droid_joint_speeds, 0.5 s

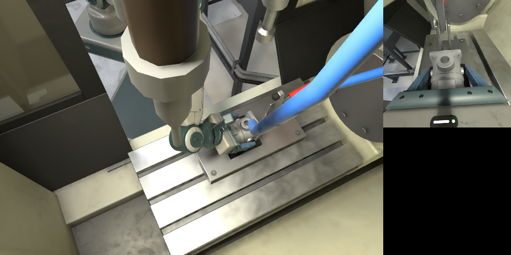R joints 105 -64 129 77 98 95 52, 353 580 83, -58 59 -57, 71 70 -1, 92. Torso joints 615. Camera 770 563 943, -40 -14 -91, -33 94 0

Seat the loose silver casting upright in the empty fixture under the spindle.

[0.01, 0.11, -0.06, 0.00, -0.07, 0.08, 0.07, 0.17, 0.000]
